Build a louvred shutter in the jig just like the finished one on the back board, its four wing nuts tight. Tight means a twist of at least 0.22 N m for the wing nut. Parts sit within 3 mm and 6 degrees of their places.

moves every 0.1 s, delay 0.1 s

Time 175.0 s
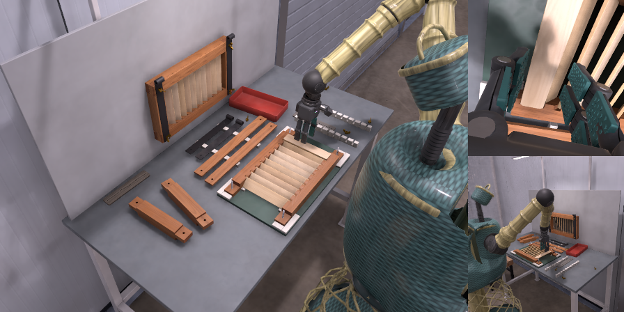C544 R567760551492599489441486421050e670635582

R506496504485500511500e560554523
R506497503485500512500e557557519
R506498503485500512500e553559515
R506499504485500511500e548560511
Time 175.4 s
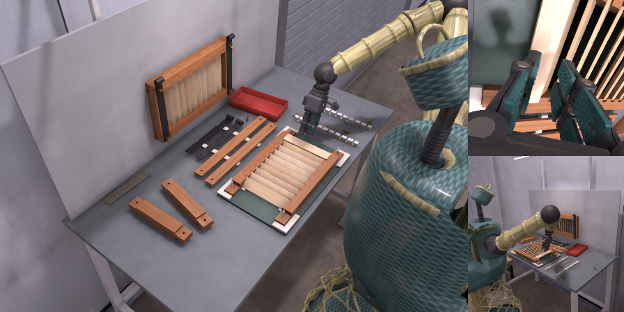C544 R569758553475591466446458427022e695659591

R506499504485500511500
R506498504485501512500
R507498503485500512500
R507499503484500512500
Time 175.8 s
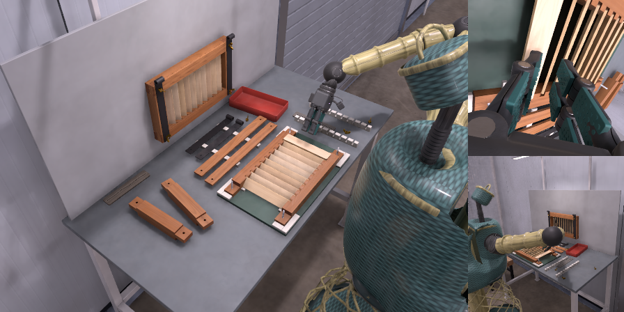C544 R572757555460575447455434440022e713685592

R505500504484500511500
R506501504485500511500
R506503504485500512500
R506507503485500512500
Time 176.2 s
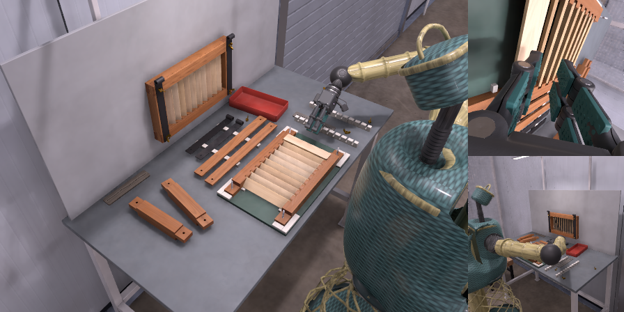C544 R575757557449552432469415458022e723703590

R506518503487500510500
R505528503489500508500
R502529501494500505500
R500523499
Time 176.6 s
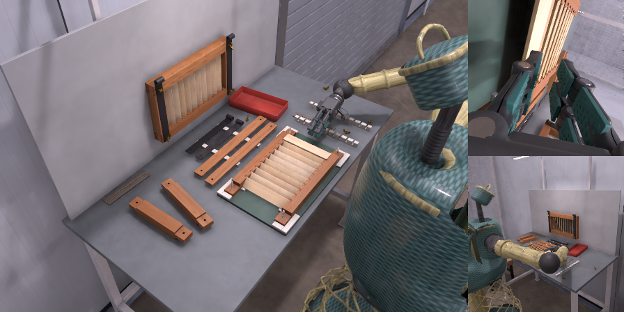C544 R578766559443531424482405475022e723707590

R500512499
R500504499
hold
hold
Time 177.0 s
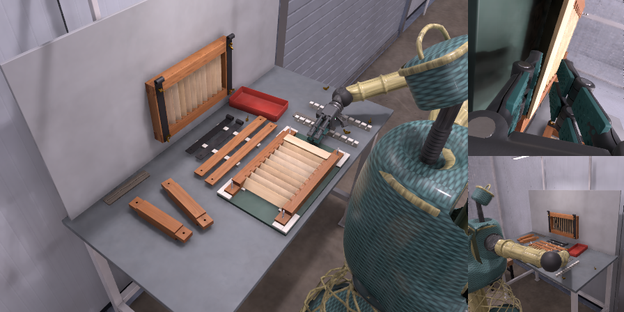C544 R578771559443531424482405475022e721707591

R493502493499500499500
R488505486
R487506484
R490505486500501500492
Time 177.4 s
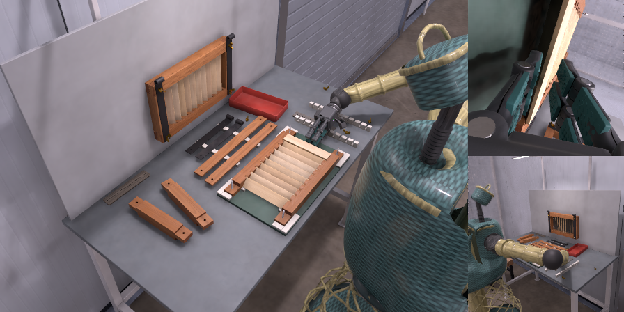C544 R574773555443530424482405476022e715703595

R495500492
R498495497
R499494499
R500494499
